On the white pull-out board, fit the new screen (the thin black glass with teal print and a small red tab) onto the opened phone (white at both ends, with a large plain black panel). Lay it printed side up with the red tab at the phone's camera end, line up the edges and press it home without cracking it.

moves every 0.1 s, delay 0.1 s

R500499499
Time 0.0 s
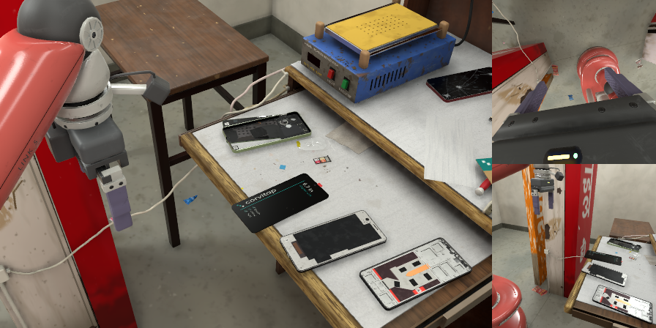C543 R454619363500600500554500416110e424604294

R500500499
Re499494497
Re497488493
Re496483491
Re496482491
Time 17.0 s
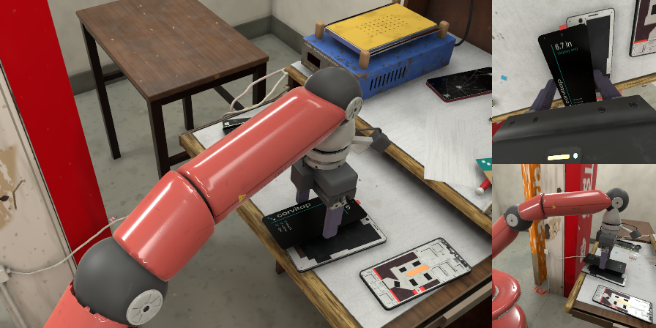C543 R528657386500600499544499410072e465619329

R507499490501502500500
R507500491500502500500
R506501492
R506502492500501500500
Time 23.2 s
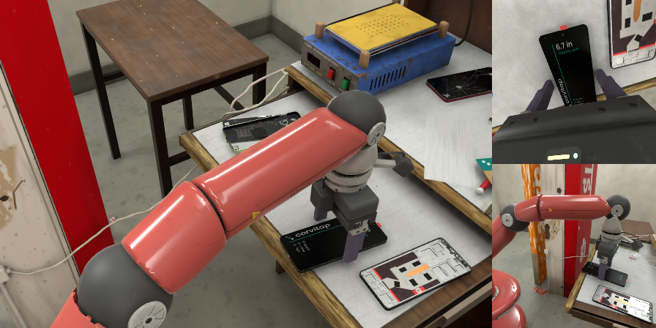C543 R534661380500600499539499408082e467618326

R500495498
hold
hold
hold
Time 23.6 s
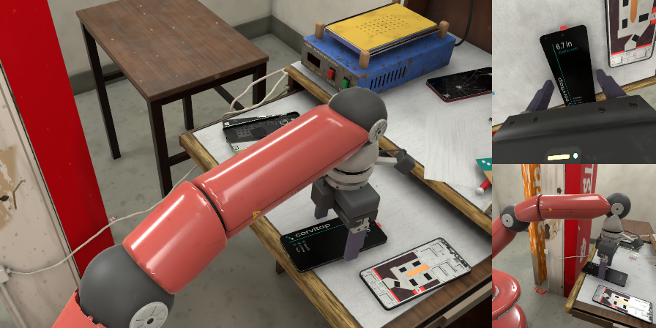C543 R534660379500600499539499408082e467618326

R499499499500500500497
hold
R500499499501500500497
R500499499501500500497
hold
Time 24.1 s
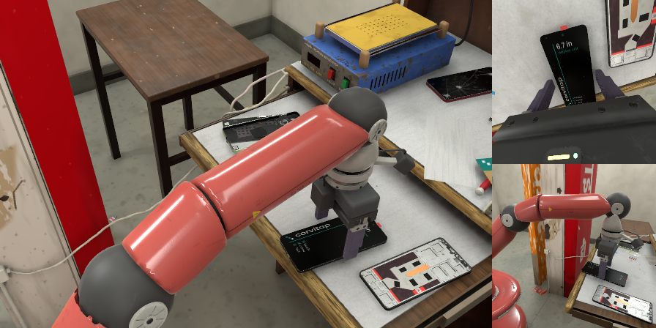C543 R534660380500600500539500408076e467618326

R499499499500500500497
hold
R500499499500500500497
hold
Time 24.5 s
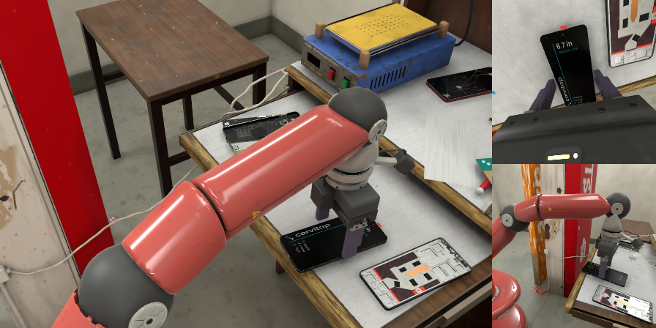C543 R534660380500600499539499408070e467618326

R500500499500500500497
hold
R499499499500500500497
hold
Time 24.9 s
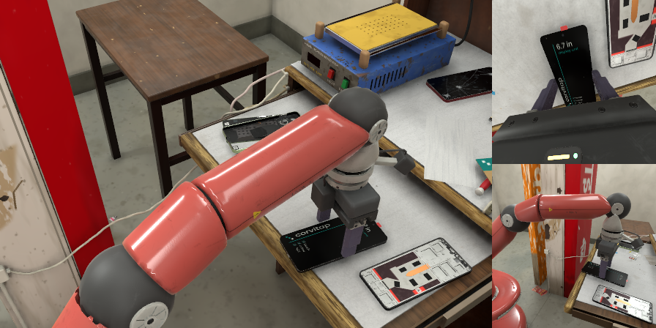C543 R534660380500600499539499408064e467618326

R500499499500500500497
hold
R500499498500500500497
hold
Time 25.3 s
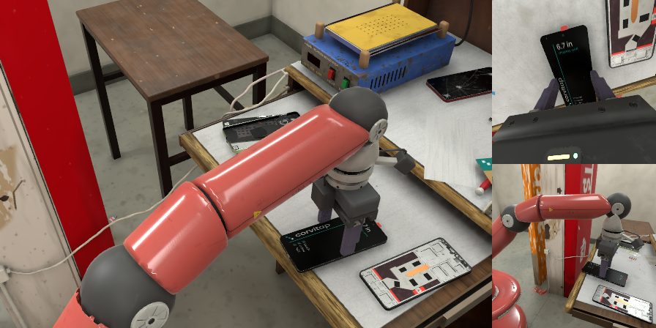C543 R534660380500600499539499408058e467619327

R499499499500500500497
hold
R500500499500500500497
hold
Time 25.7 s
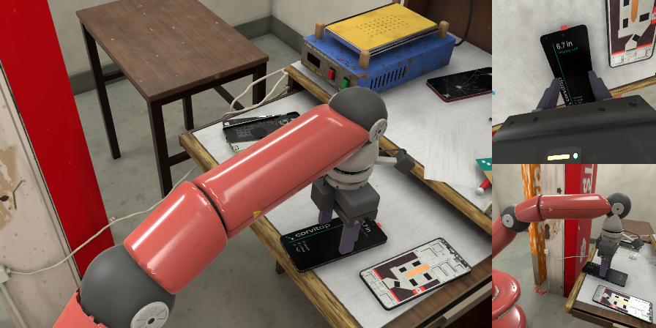C543 R534660380500600499539499408052e467619327

R500499499501500500497
hold
R499499499500500500497
hold
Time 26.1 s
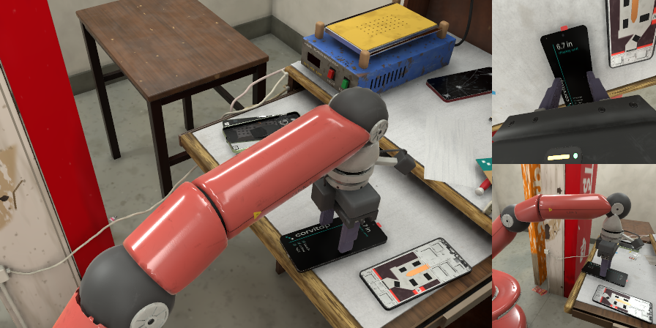C543 R534660380500600499539499408046e467619326

R500499499500500500497
hold
R500499498500500500497
hold
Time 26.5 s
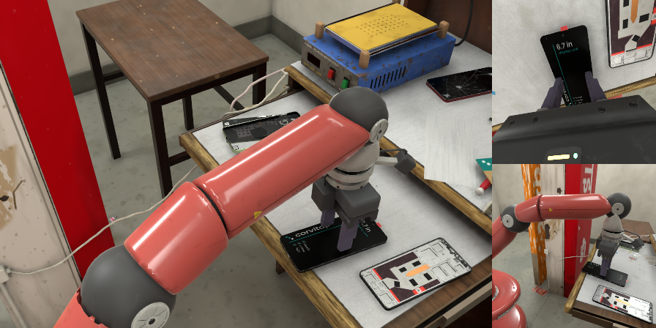C543 R534660380500600499539499408040e467619327

R499499499500500500496
R499499499
hold
hold
R499500499
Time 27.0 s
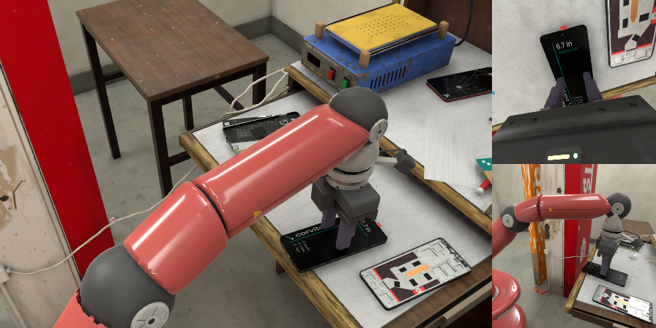C543 R534660380500600499539499408036e467619327

R499501499
R500501499
R500501499
hold
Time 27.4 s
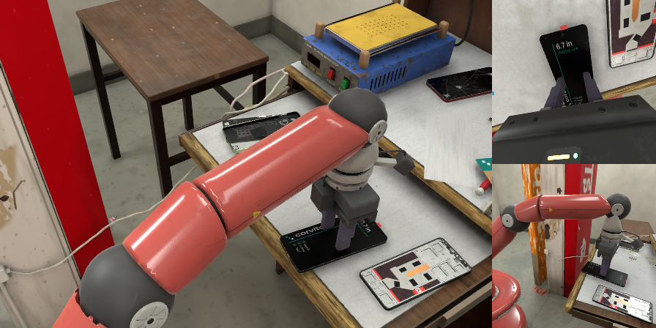C543 R534660380500600499539499408036e467619327

R499500499
R499500498
R499501498
R500501499
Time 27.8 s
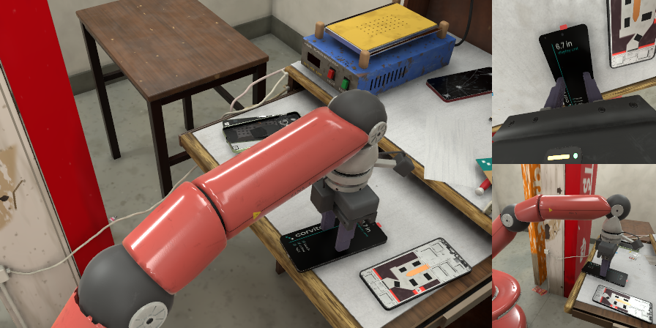C543 R534661379500600499539499408036e467618326

hold
hold
R501501499
hold
R500501499
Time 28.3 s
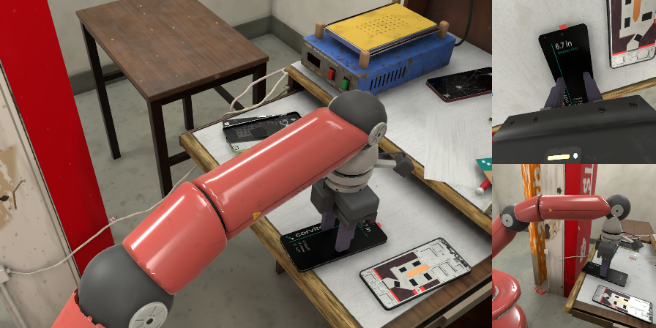C543 R534661380499600499540499408036e467618326

hold
R500502499
hold
R500503498
R500503499
hold
hold
R499504500
hold
hold
hold
hold
R500504499
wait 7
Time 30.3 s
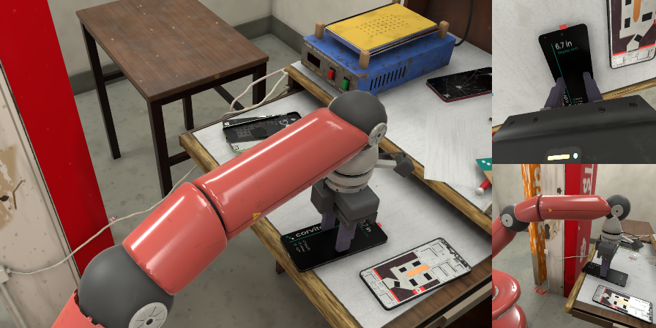C543 R534661380500600499539499408036e467618326

R499505499
hold
hold
hold
R499506499
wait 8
R499505499
R500503499
R500501499
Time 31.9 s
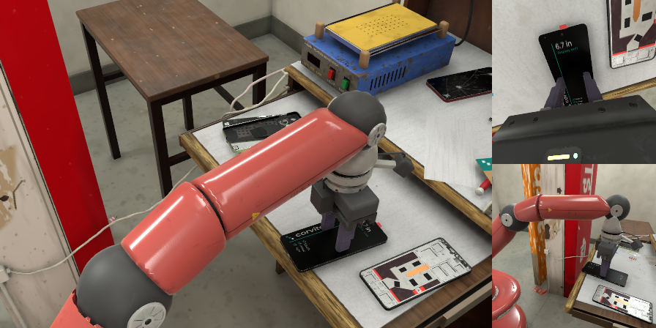C543 R534661380500600499539499408036e467618326

R500499499
R500498499
R500496499
hold
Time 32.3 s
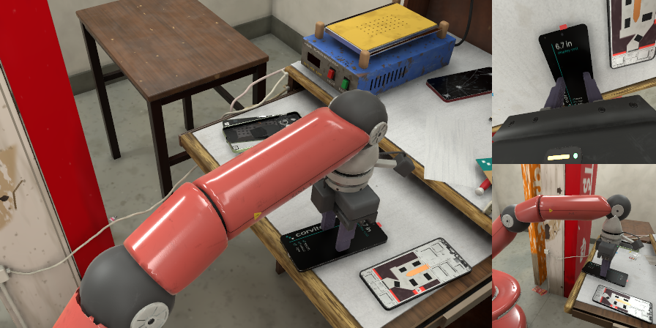C543 R534661380499600499539499408036e467619327

R499498498
hold
hold
R500499499500500500540
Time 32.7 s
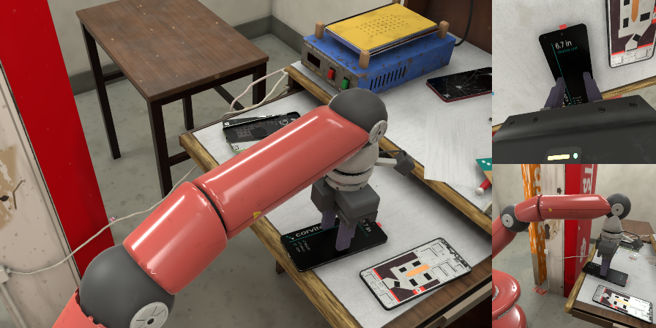C543 R534660379500600499539499408036e467618326

R500499499500500500540
R500500499501500500540
R500500499501500500528
hold
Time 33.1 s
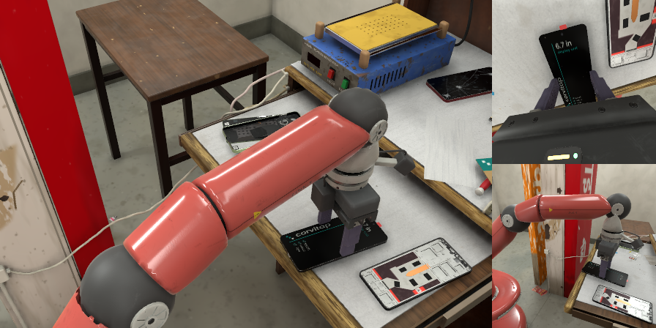C543 R534660380500600499539500408074e467618326

hold
hold
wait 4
R499501499
R499502499
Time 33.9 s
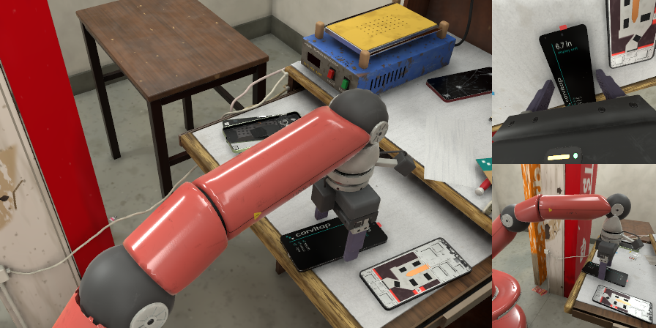C543 R534660380499600499539500408080e467618326

R499502499
R500501499
R500501499
hold
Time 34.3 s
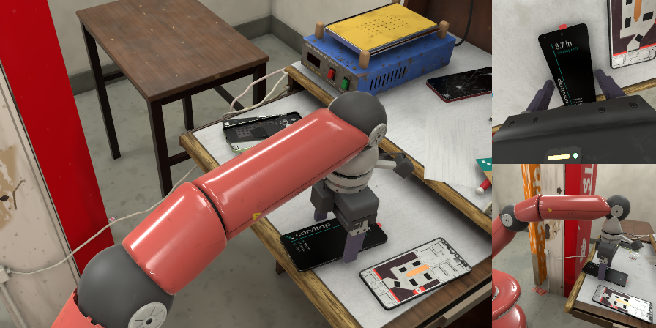C543 R534661380499600499539500408080e467618326

hold
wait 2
R499499499500500500497
R499498499
R500498499500500500497
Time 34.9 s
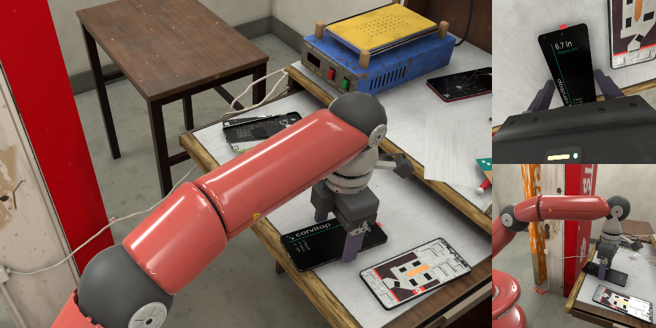C543 R534661380499600499539500408077e467618326

hold
R500500498500500500497
R499499498
R499499499500500500497
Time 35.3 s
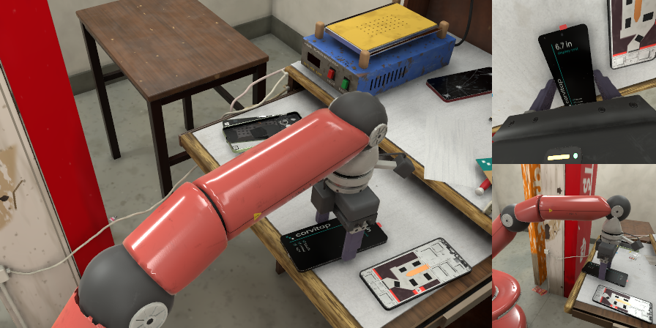C543 R534661379499600499539499408072e467618326

hold
hold
R500499499500500500497
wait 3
R499498498
R499497499
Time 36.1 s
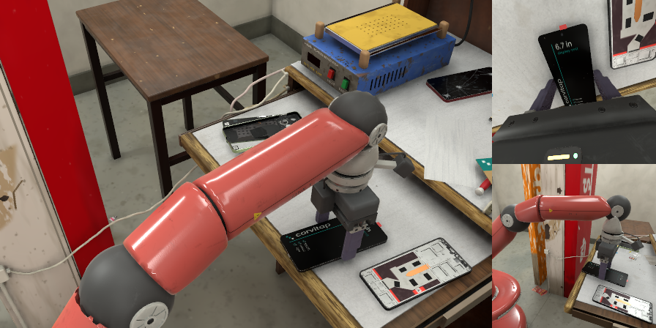C543 R534661380499600499539499408072e467618326

R500497499
R500498500
R500498499
hold
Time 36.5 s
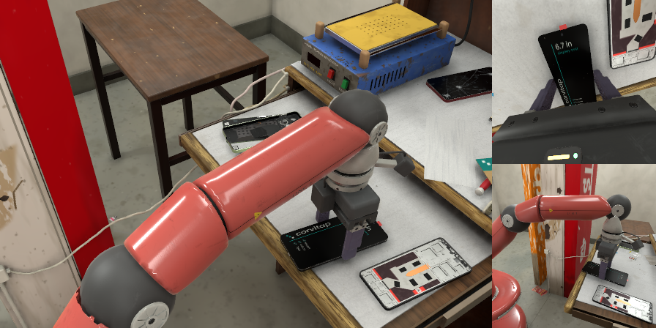C543 R534661380499600499539499408072e467619327

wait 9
R499500499
R499501499
hold
R500500498
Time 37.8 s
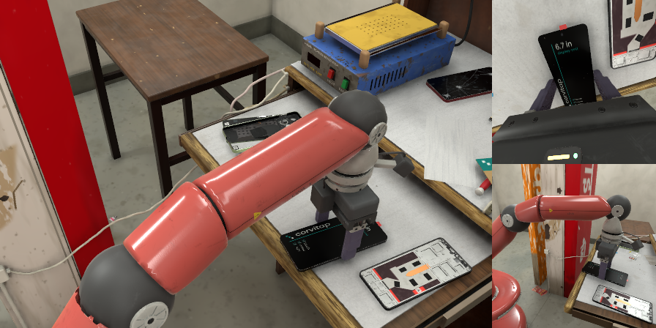C543 R534661380499600499539499408072e467618327

hold
R499499498
hold
hold
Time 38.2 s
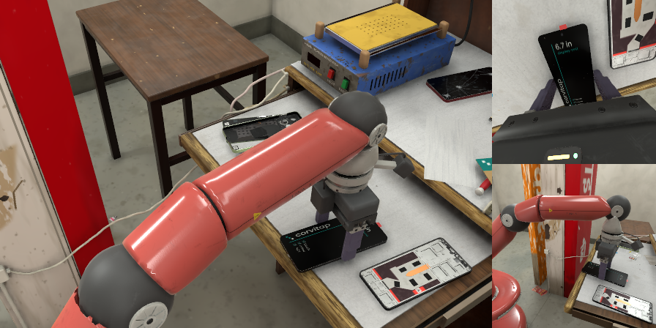C543 R534661380499600499539499408072e467618326

hold
R500499499500500500524
hold
hold
hold
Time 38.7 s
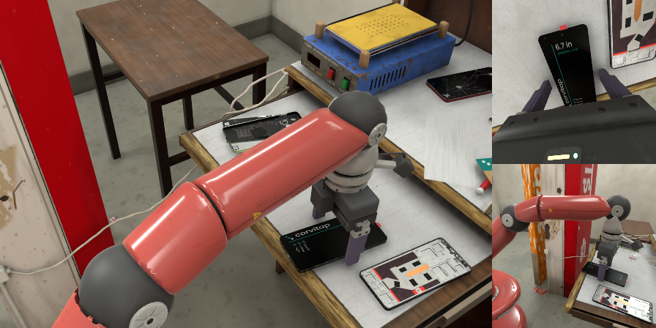C543 R534661380499600499539499408096e467618326

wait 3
R500497499
R500494499
R500491498
R498489498
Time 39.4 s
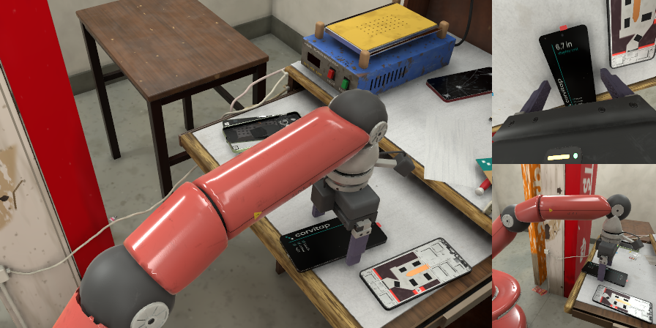C543 R534660380499600499539499408096e467619327

R495487497
R490486497
R486484497
R482483498
